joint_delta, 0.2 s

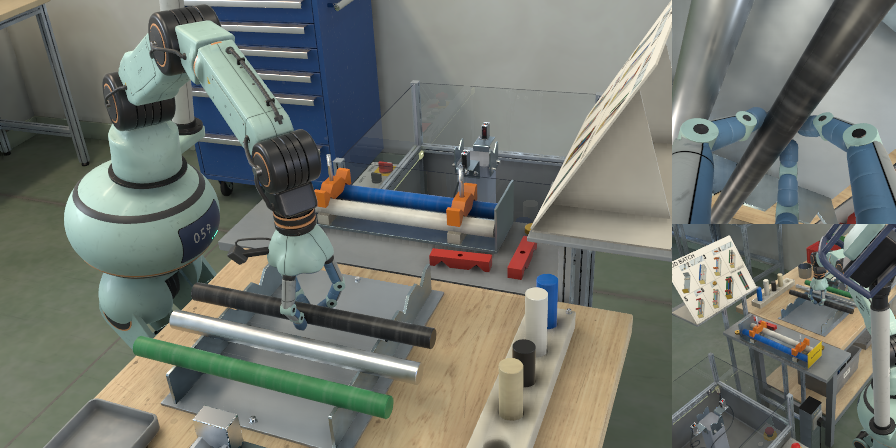R joints 34 48 58 5 68 -126, 525 -364 964, 0 0 -100, 0 100 0, 27, tips 0 -26 147, 14 13 144, -13 13 144. Torso joints 277. Base. Camera 1054 -1213 1687, -41 76 -50, 90 42 -11

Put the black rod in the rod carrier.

R501492495499513501485t500517493i492489495m509489494 B500500500
